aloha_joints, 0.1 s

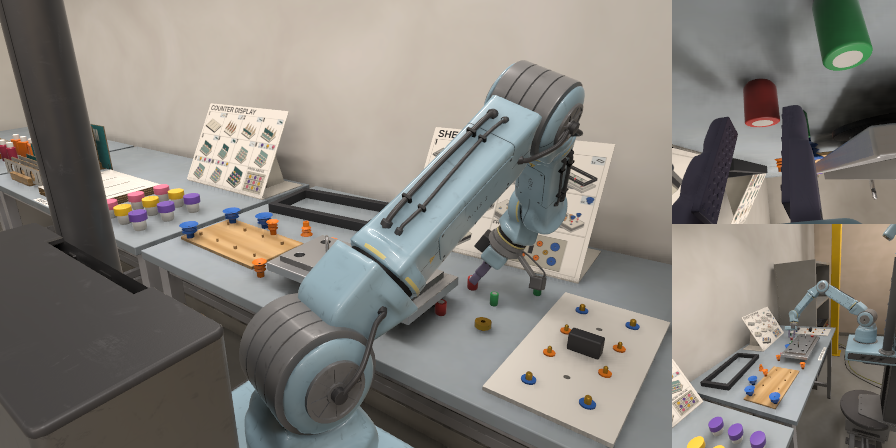R joints 17 52 24 90 3 55 -128, 615 75 886, -8 52 -85, -99 -16 0, 31. Torso joints 530. Base. Camera -245 -325 1370, 69 62 -37, 66 -75 -4
[0.300, 0.911, 0.413, 1.577, 0.044, 0.961, -2.232, 0.43, 0.530, 0.000, 0.000, 0.000]

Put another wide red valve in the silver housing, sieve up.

[0.291, 0.925, 0.413, 1.574, 0.049, 0.944, -2.224, 0.43, 0.530, 0.000, 0.000, 0.000]
